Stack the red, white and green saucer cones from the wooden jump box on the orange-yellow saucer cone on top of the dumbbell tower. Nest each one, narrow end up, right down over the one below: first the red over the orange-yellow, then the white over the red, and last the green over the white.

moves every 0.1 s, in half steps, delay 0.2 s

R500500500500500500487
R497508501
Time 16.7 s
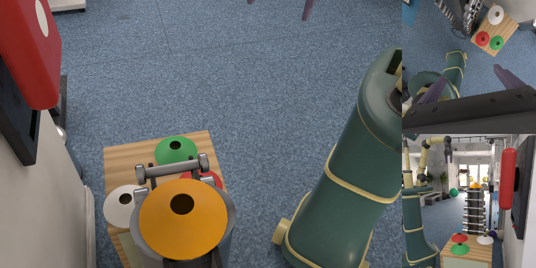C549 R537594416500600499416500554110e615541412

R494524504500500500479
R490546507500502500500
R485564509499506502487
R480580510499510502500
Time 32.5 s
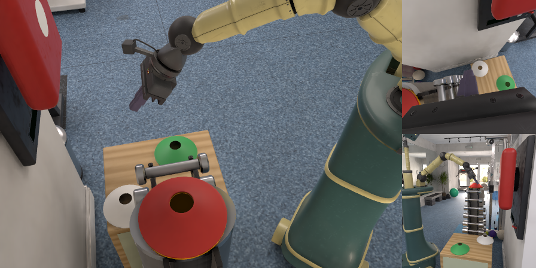C549 R454652403439579494487497599000e562576401

R463572556499516517500
R467578548497514516500
R467586538495512515500
R466590526496510514500
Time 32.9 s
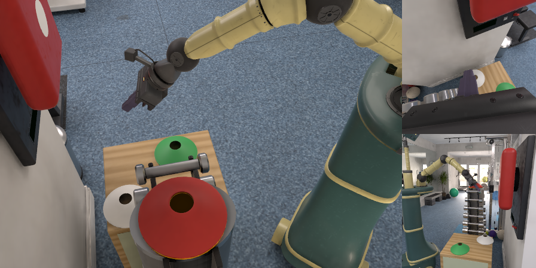C549 R445668416429570501499498600000e553586410

R466592511499508511500
R470592497500506509500
R474584484
R478574477
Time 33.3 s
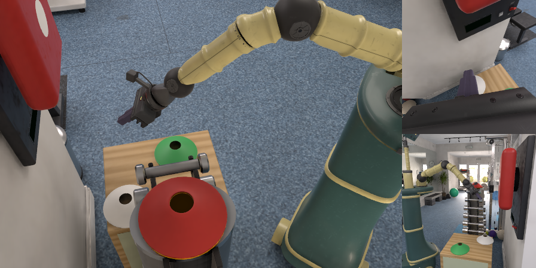C549 R438688419424564505506500600000e545603416

R483554479499500502500
R490534484
R495514491
hold
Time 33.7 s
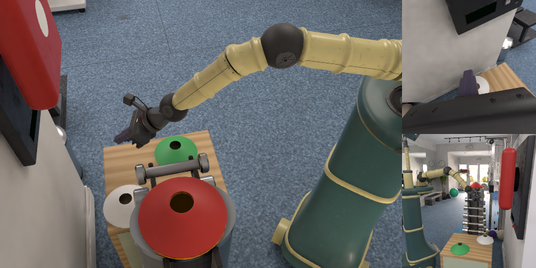C549 R434701415423563505507500600000e542617413

R501498503
R499500497
R500500496
R502504496
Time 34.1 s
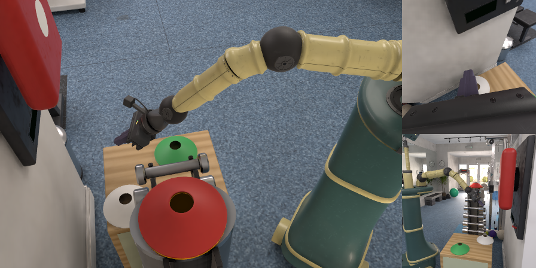C549 R434702416423563505507500600000e542617413

R500510500e499512502
R499520502e501520503
R501528503e502528501
R502532501e502534501
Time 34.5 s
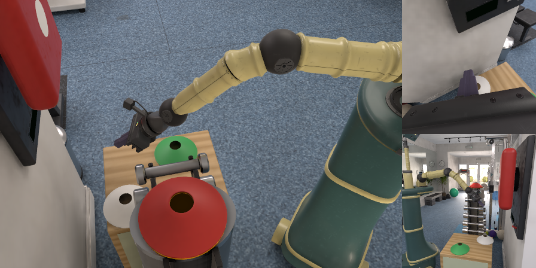C549 R434704415423563505507500600000e541620413

R501540503e501542503
R499546502e499548502
R500554500e497552501
R500550500e497548501
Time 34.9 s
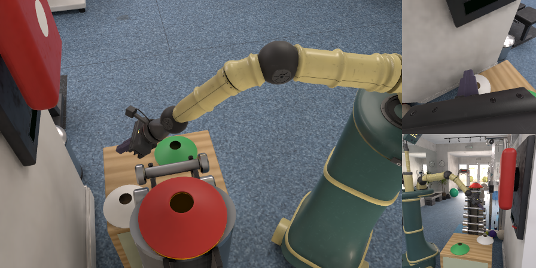C549 R434714415423563505507500600000e541629414

R500538500e499540502
R500540500e500542500
R500542500e500542500
R501538498e500536500
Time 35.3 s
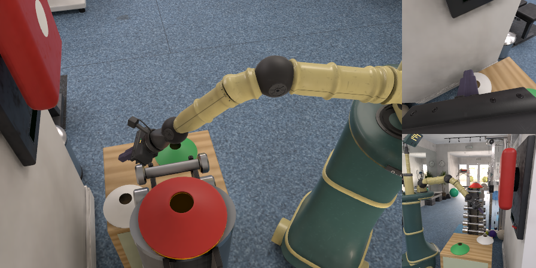C549 R434724415423563505507500600000e541639414

R502534501e500534500
R502538501e500538500
R500536500e500536500
R500530500e500530500
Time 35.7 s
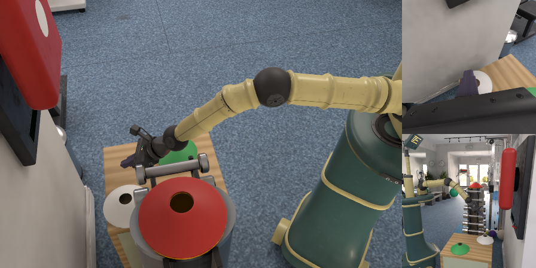C549 R434732415423563505507500600000e541648414

R502528501e500530500
R502532501e500534500
R500532500e500534500
R499538502e500538500
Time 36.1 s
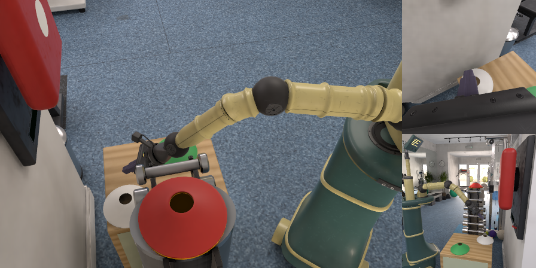C549 R434739415423563505507500600000e541655414

R499538502e500540500
R500536500e500538500
R500540500e500540500
R500538500e500538500
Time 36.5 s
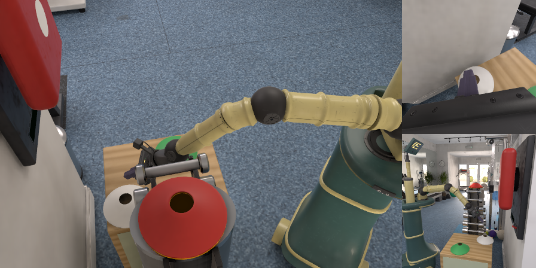C549 R434748415423563505507500600000e541663414

R500534500e500536500
R501536498e500536500
R503536499e500536500
R501538498e500538500
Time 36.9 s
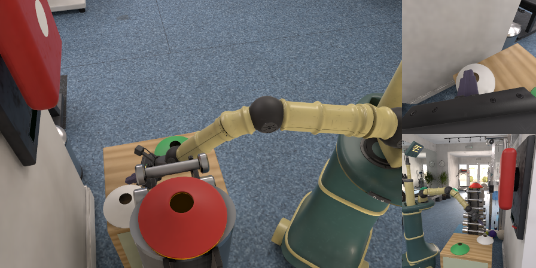C549 R434756415423563505507500600000e541672414

R500538500e500540500
R500540500e500542500
R500542500e500542500
R500538500e500538500
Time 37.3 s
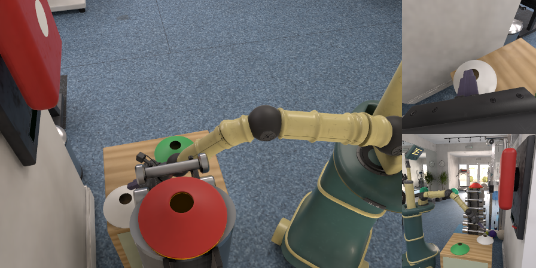C549 R434765415423563505507500600000e541680414

R500532500e500534500
R500532500e501534498
R500528500e501532498
R500522500e503526499
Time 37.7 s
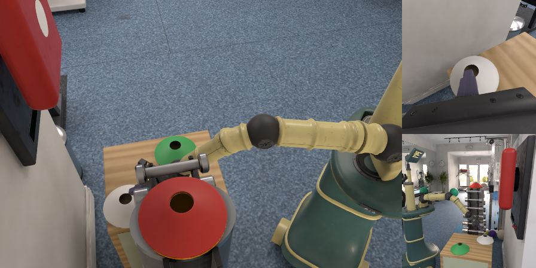C549 R434773415423563505507500600000e541689414

R502514501
hold
hold
hold
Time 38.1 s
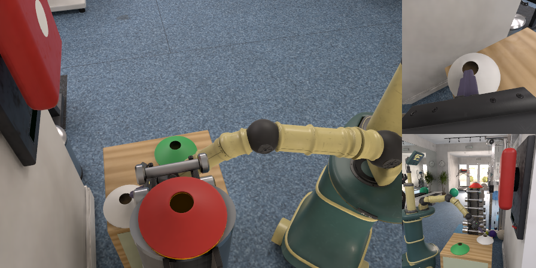C549 R434776415423563505507500600000e542692414

hold
hold
R488510501
R474522504498500499500
R469530505
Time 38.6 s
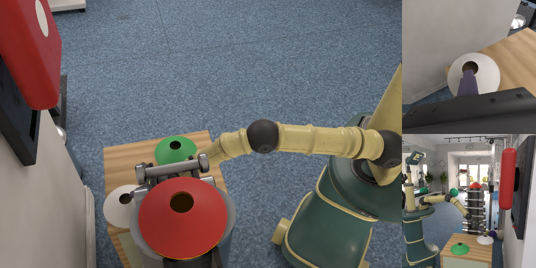C549 R434777415423563505507500600000e541694413

R469530505500502500500
R474526504
R480520500
R488512503
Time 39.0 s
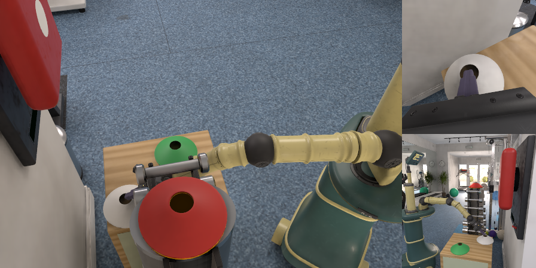C549 R427783416423564505507501600000e540709408

R493506501500498500524
hold
R499502497500500500500
R499500497
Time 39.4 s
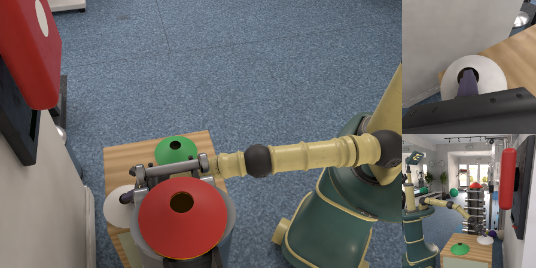C549 R425786417423564505507501600012e540715408

R499500497500500500508
R500498500
R501496503
R501488503
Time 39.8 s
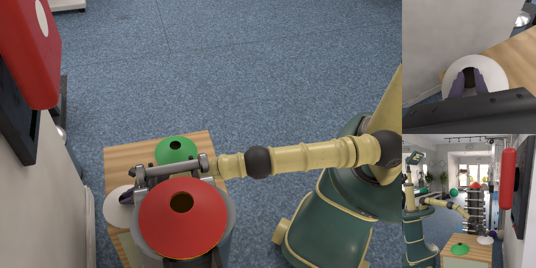C549 R425785416423564505507501600023e540716408

R500476504
R500464504
R499454502
R500448500
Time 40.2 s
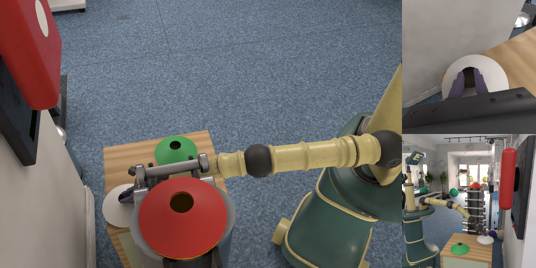C549 R425782416423564505507501600024e540711407

R501446498
R501454498
R501468498
R500486500
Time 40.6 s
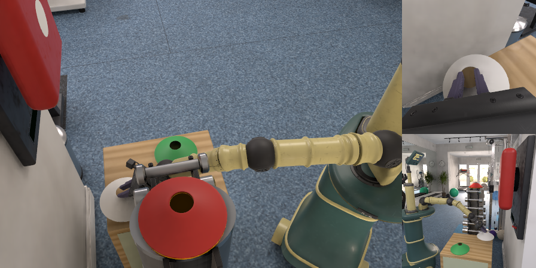C549 R424771416423564505507501600024e541701406

R500494500
hold
hold
hold
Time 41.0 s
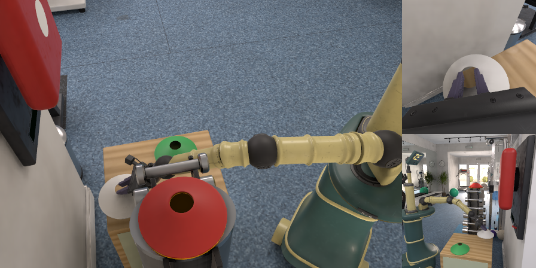C549 R425768416423564505507501600024e541700406

hold
R498500499
R497500497
R499500497
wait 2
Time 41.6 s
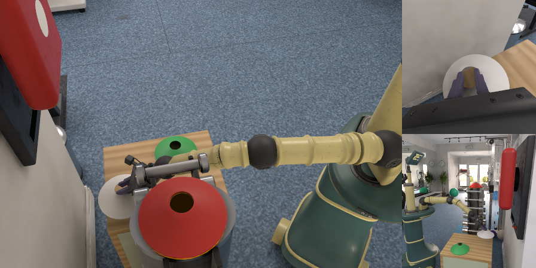C549 R424768416423564505507501600024e541701406

hold
R500500500
R499500502
hold
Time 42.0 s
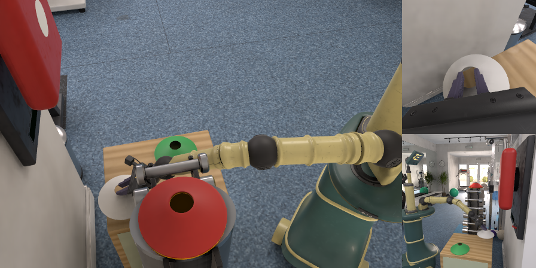C549 R424768415423564505507501600024e541701406

hold
R500492500
R500478500e500480496
R502462501e500462496
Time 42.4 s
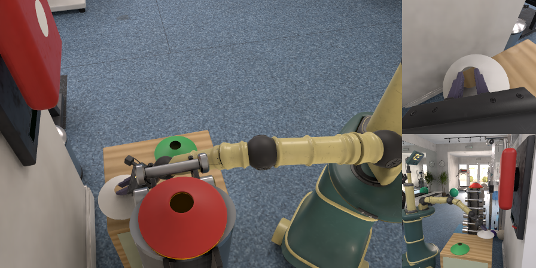C549 R424768416423564505507501600024e541700406

R501452498e501452498
R501450498e500450500
R500454500e500454500
R502466501e500464500
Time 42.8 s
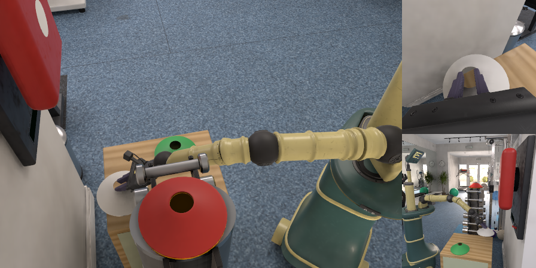C549 R424759415423564505507501600024e541691405

R500482500e500480500
hold
hold
hold
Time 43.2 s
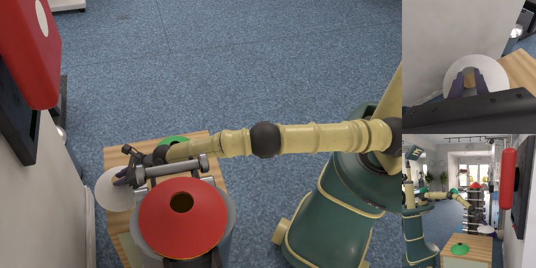C549 R424753415423564505507501600024e541686405

hold
hold
hold
hold
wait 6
